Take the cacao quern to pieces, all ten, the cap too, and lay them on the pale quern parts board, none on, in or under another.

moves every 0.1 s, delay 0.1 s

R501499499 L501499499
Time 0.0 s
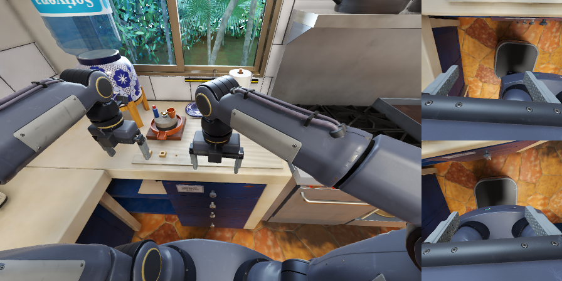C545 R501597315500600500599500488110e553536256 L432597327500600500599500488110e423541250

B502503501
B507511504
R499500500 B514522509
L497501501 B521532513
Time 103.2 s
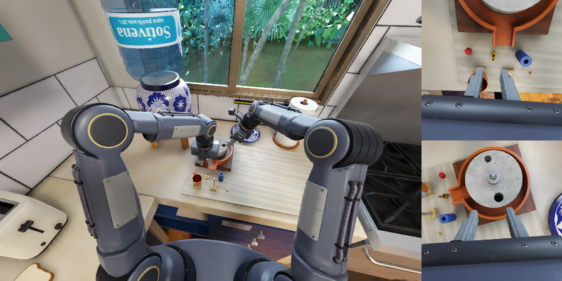C545 R520636383464592515536499593047e557556302 L491644355500600501596500471034e444548303

R483499510495497487500 L486494508500516501500
R481500510495496487497 L485495508500517500504
R480500509496496487500 L485495508500516500500
R481500509496497487500 L485496507500516500504
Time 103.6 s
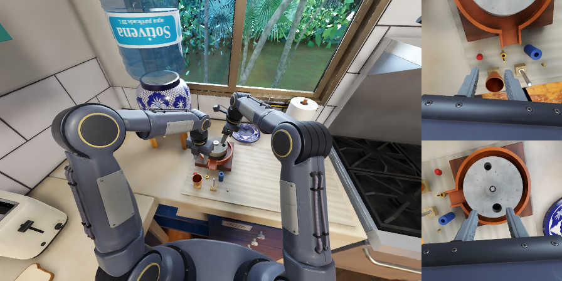C545 R512636388482598506531500595046e543564309 L484642358500600500586500449042e440549303

R483501509496497487500 L486496507500517500500
R485504508496497488500 L487496508500516501503
R489511505498498491500 L489496507500514501500
R493517502499499495500 L491497505500512500500
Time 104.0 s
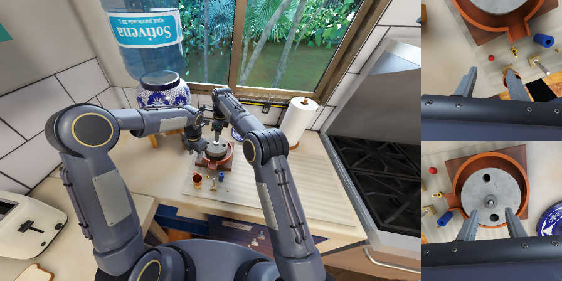C545 R506638391498600500527500596044e532574315 L479641361499600500573501432049e438550303

R498516501 L493497503500509500500
R501513500 L496497502500506500500
R502506499 L499498500500503500500
R501502498 L500499499
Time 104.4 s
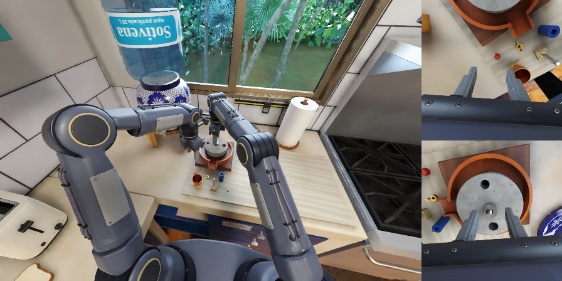C545 R505644392501600500527500596044e529579317 L476640363500600500564500423049e436550303

hold
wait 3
R502499499
L502499498
hold
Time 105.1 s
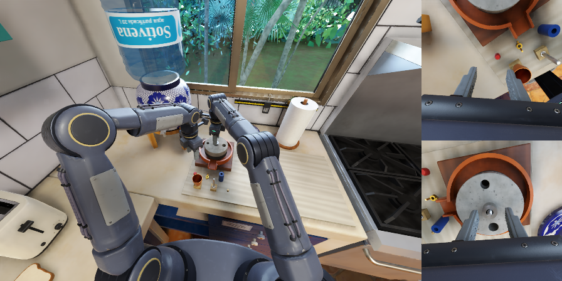C545 R505645392500600500527500596044e529579317 L476640363500600500564500423049e436550303

hold
hold
R500503497500500500497
R500507496500500501494
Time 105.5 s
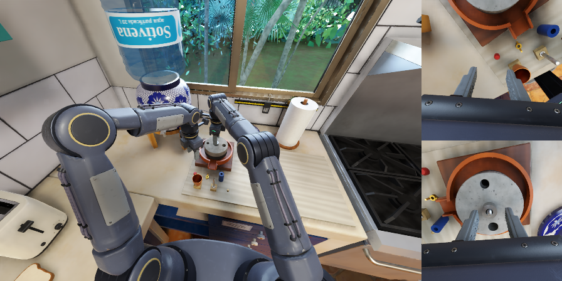C545 R505645392500600500527500596044e529579317 L477640363500600500564500423049e436550303

R500510496
R500510496
R500506497
hold
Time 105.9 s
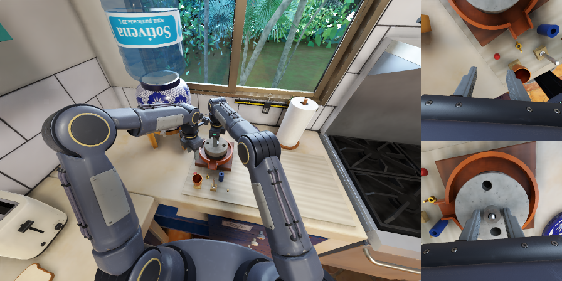C545 R505649391500600500527500596038e530578317 L477640363500600500564500423049e436550303

hold
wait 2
R501500498500499500493
hold
R500499499
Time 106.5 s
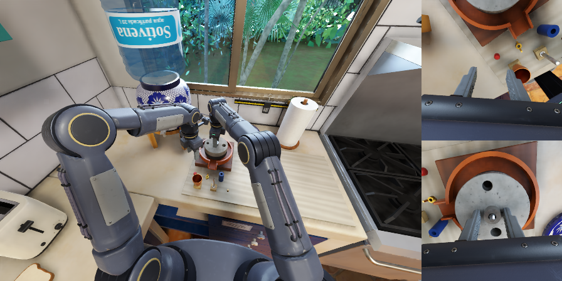C545 R505649391500600500526500597038e530578317 L477640363500600500564500423049e436550303

hold
R501499499500500500493
hold
R501499498501500500493
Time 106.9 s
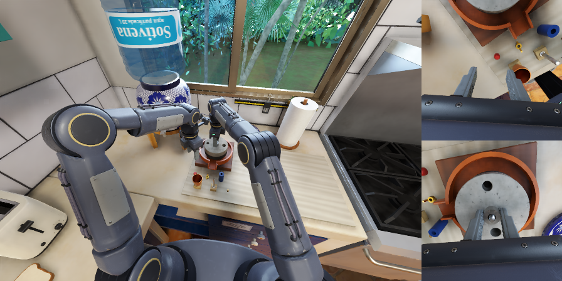C545 R505649391500600500526501597028e530579317 L477640363500600500564500423049e436550303

hold
hold
hold
R501498498
R501496498
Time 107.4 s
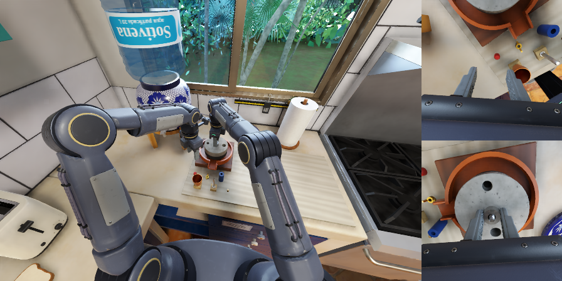C545 R505649391500600501526500597027e530578316 L477640363500600500564500423049e436550303

R501493498
R501493498
R501493498
R501493498
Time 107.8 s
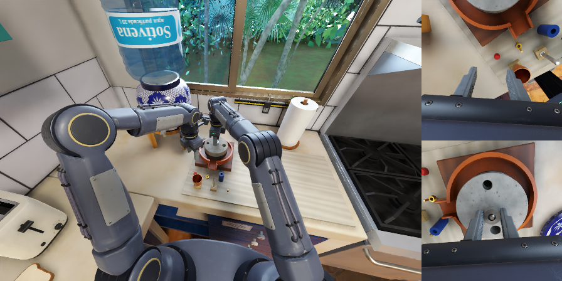C545 R505647391500600501526500597027e530577316 L477640363500600500564500423049e436550303

R501492497
R500493498
R500494499
R500494499
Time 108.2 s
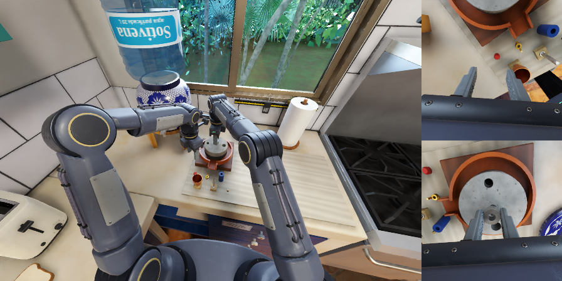C545 R505644390500600500526500597027e530577316 L477640363500600500564500423049e436550303

R501493499
R501492499
R501494498
hold
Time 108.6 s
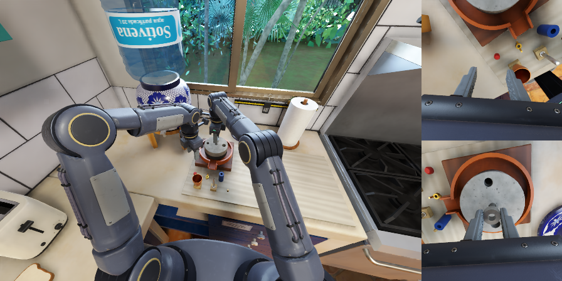C545 R505642390500600500526500597027e530576316 L477640363500600500564500423049e436550303

R500499499
hold
hold
R503492494500501500500
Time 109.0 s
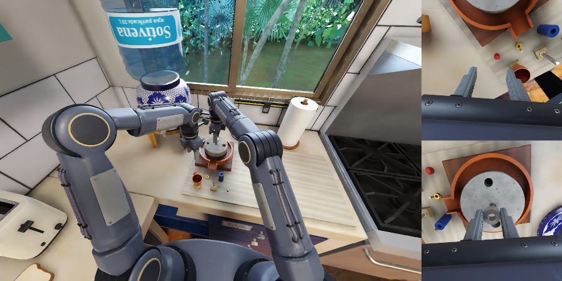C545 R505642390500600500526500597027e530577316 L477640363500600500564500423049e436550303

R506486487499501500500
R511490477
R516500468
R521506461e514463471
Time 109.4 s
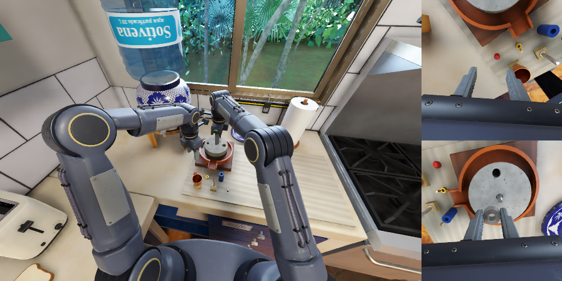C545 R508639384500600500527501596027e532570312 L477640363500600500564500423049e436550303

R524507458
R525506457
R524506457
R523506457
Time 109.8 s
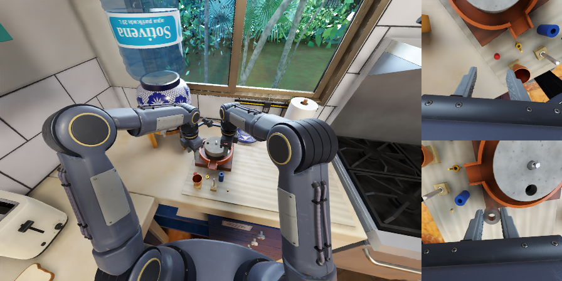C545 R519642365499600500527500596027e542552296 L477640363500600500564500423049e436550304

R522508459
R517515466
R512524475
R506534485
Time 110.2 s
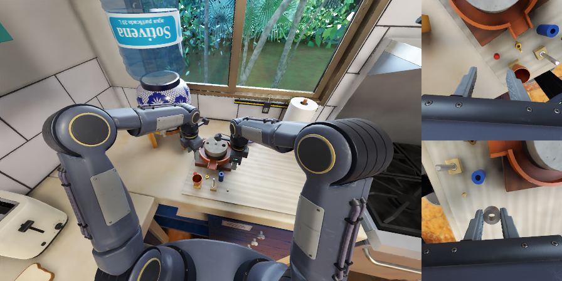C545 R526648351500600500527500596027e547547289 L477640363500600500564500423049e435550304

R501541493
R499540498
R500534500
R500526499
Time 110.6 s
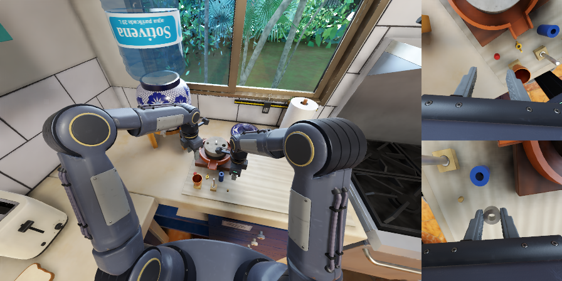C545 R526664349500600499527501596027e545551294 L477640363500600500564500423049e436550304

R499519498
R499510498
hold
hold
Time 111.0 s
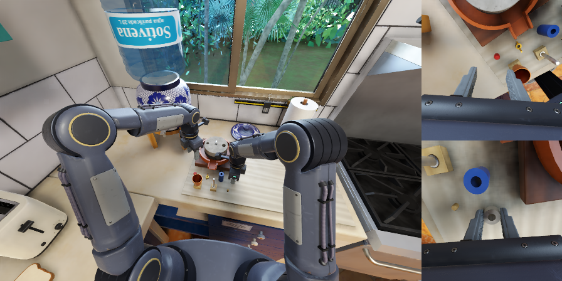C545 R526671349500600499527501596027e543554299 L477640363500600500564500423049e436550304

hold
hold
R500499500
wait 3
R500500499
R500501499
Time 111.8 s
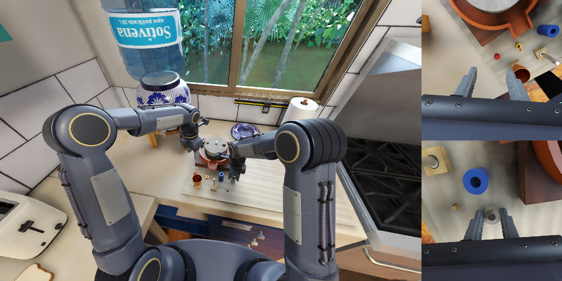C545 R526671349500600499527501596027e543554299 L477640363500600500564500423049e436550304

R501502499
R501502500
R500503500
R500504499
